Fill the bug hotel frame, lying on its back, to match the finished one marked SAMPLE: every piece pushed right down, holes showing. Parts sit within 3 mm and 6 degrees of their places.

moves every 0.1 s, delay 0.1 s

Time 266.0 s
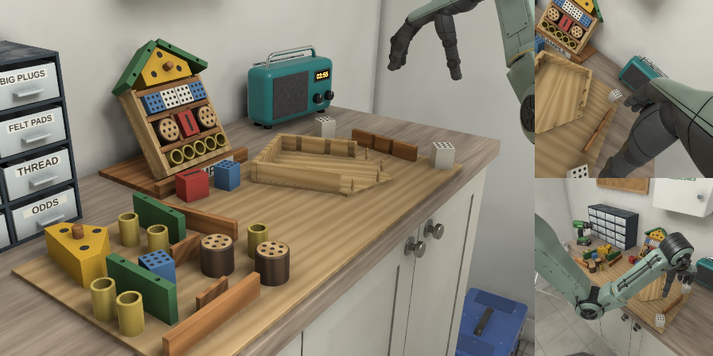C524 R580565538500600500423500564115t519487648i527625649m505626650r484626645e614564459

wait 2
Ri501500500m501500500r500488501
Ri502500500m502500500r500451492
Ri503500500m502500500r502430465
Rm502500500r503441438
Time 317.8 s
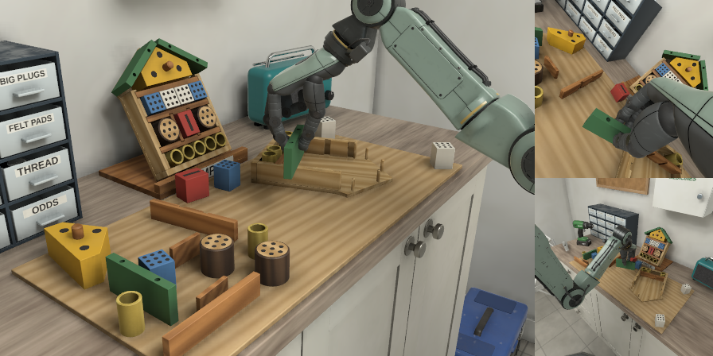C524 R517584482499600499406499535009t519540649i531567651m509569650r486551567e605572428

R548502523501527498500
R548505523500525499500
R544509521500522499500
R537515518501517499500
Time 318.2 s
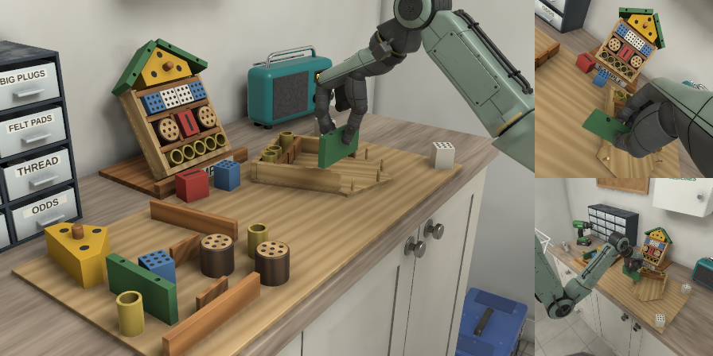C524 R536585492499600499424500566009t519540649i532567650m509569650r486551567e612573423

R527519513501511499500
R514519507500506499500
R505515503
R502508501
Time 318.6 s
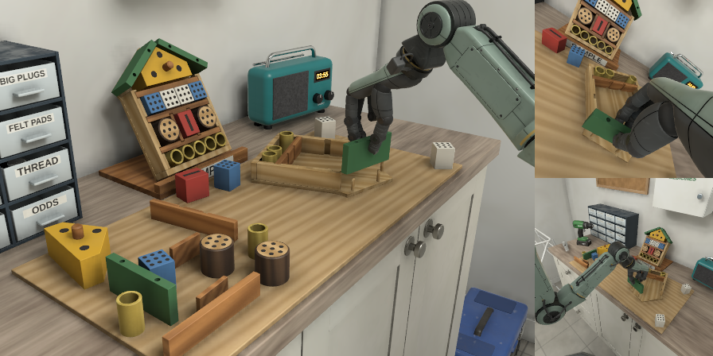C524 R547593498499600499438500578009t519540649i532567650m509569650r486551567e618574417

R501503500501500499500
R500500500
hold
Rt505519494
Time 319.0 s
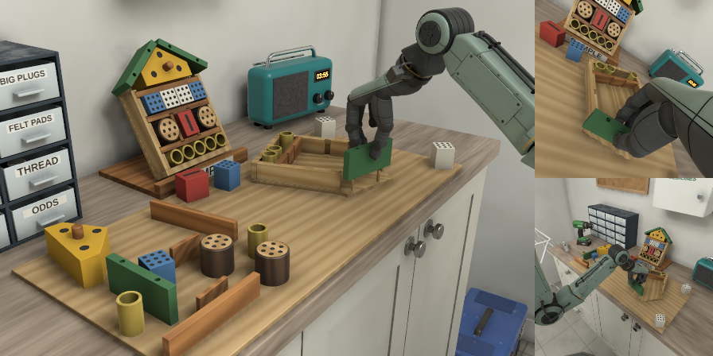C524 R548594498500600500438500579009t519540649i532567650m509569650r486551567e619574416

hold
R500501501500503500500
R500502502501506500500
R500504501
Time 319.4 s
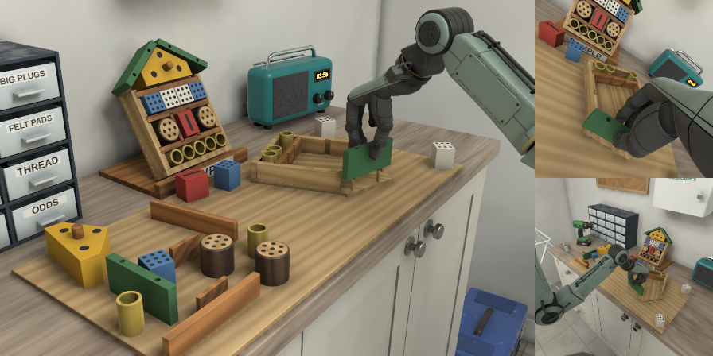C524 R548595498500600500441500580009t520540649i532567650m509569650r486551567e619574416

R499505500500502500500
R500506500
R500505500
R500505500
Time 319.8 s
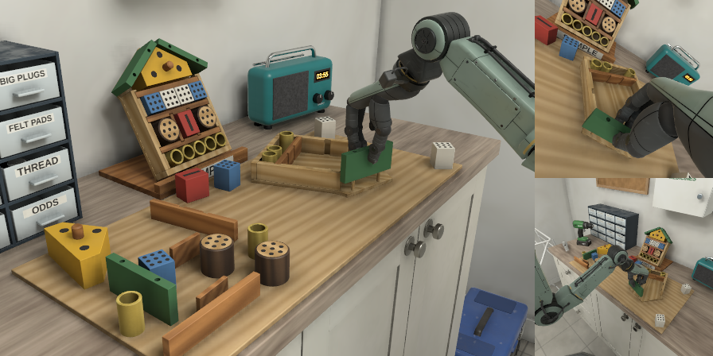C524 R548597498500600500443500582009t520540649i532567650m509569650r486551567e619574416

R500506500
R500506500
R500505500
R500505500
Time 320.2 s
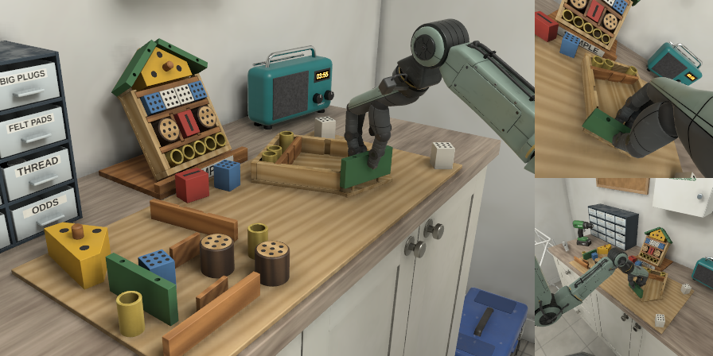C524 R548599498500600500443500582009t520540649i532567650m509569650r486551567e620574415

R500505500
R500505500t505519494i497487495m498493497
R500505500
R500504500
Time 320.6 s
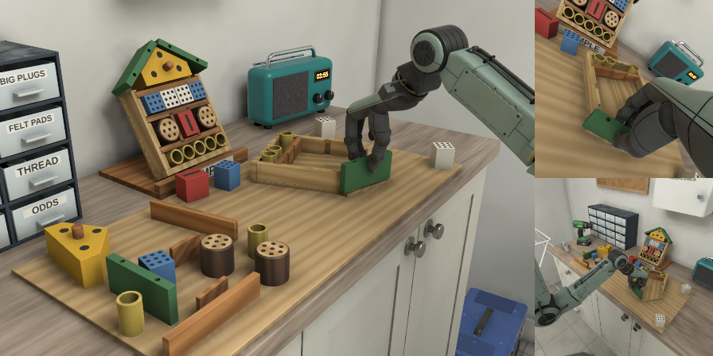C524 R548602498500600500443500582009t520540649i532567650m508569650r486551567e621574414

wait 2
Rt503512497i498492497m500496498
Rt500502500i500499500m500499500
Rt500499500i500501500m500501500
hold
Rt500500499i500501500m500501500
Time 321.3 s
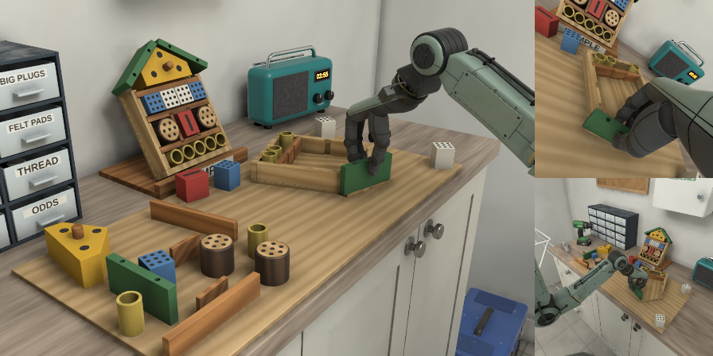C524 R548602498500600500443499582012t520538649i532568651m507570650r486551567e621574414

Rt500499500i500501500m500501500
Rt500496500i500504500m500504500
Rt500494500i499509500m500506500r500498505
Rt500497500i499507500r500499506
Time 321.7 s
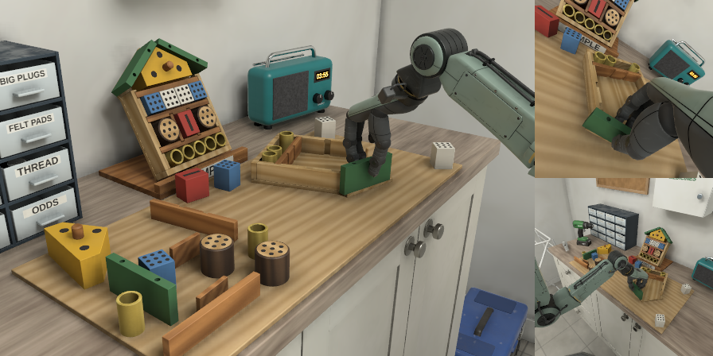C524 R548602498500600500443500582020t519535649i532573650m507574650r487551568e621574414

Rt500501500m501503500r500499506
Rr500499507
hold
Rr500499504
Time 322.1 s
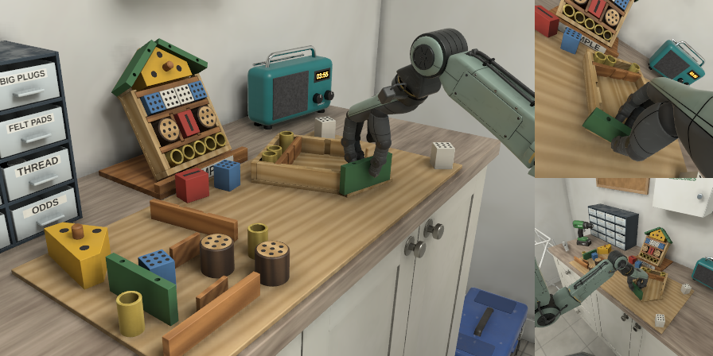C524 R548602498500600500443500582023t519535649i531577650m508577650r487549577e621574414

hold
R500496500t500499500i499501500m500502500r500500501
R500487500t500498500i499502500r500500501
R496479500m500502500
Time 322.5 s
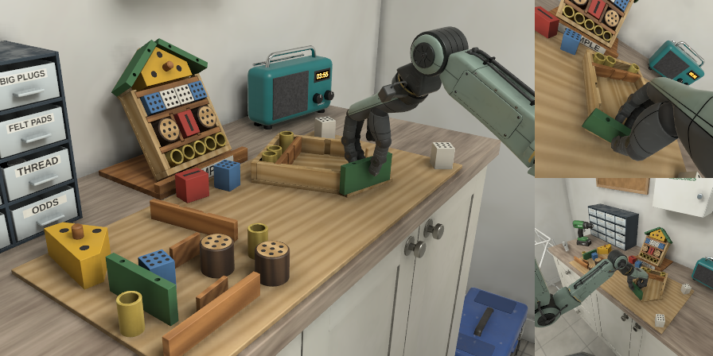C524 R548600498500600501443499582024t519535649i530578650m508578650r487549579e620574414

R486473498500502500500
R473474496500505500500
R460485493499509499500
R452495491499512499500
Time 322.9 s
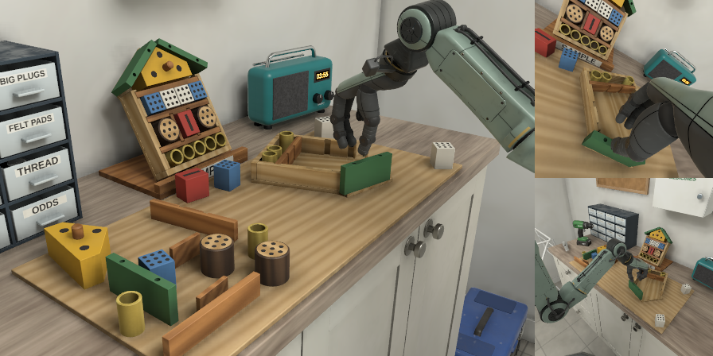C524 R537590496500600500450500587026t519533649i530579650m508579650r487549580e612574422

R450499489500513500500
R451500488500514501500
R452500486500516501500
R452499484500517500500
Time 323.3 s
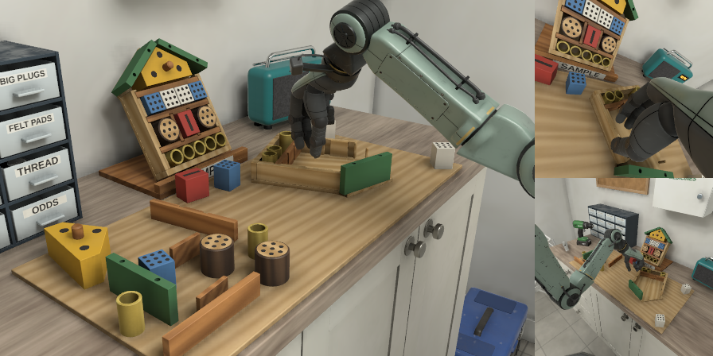C524 R518590491500600500468500595027t519533649i530579650m508579650r487549580e601572426

R452499482500518500500
R453500479500520500500
R455500477500521500500
R457499475499520501500
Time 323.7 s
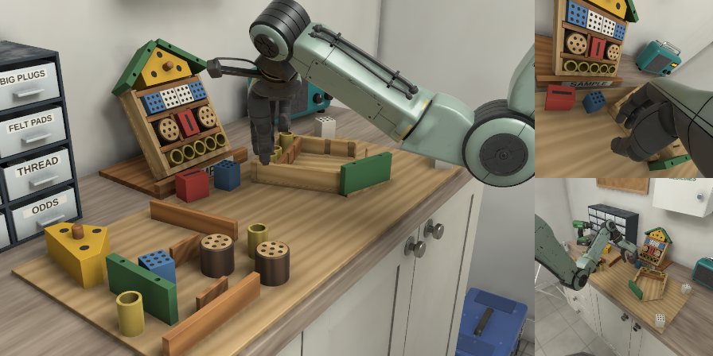C524 R494590480501600501501499600027t519533649i530579650m508579650r487549580e575563428

R460499473499520501500
R463500471500520500500
R466502470500518500500
R469506469499516501500
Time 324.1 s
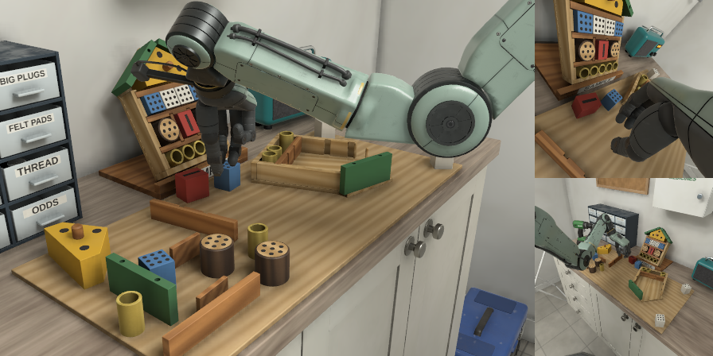C524 R480590469500600501528499596027t519533649i530579650m508579650r487549580e560554426

R476513473499512501500
R484518479500508500500
R492518488500505500500
R497515495499502501500
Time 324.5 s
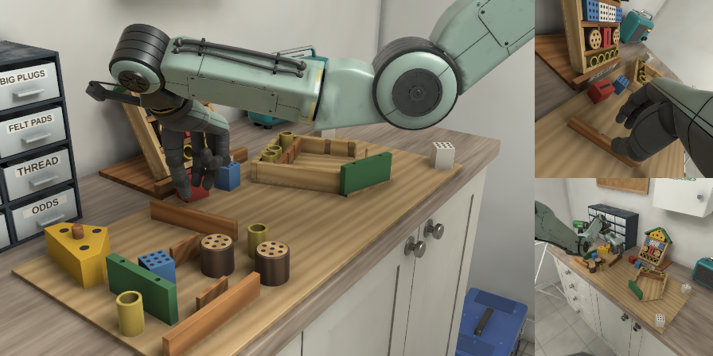C524 R471597457501600501544499590027t519533649i530579650m508579650r487549580e547544421

R499509499
hold
hold
R500509500
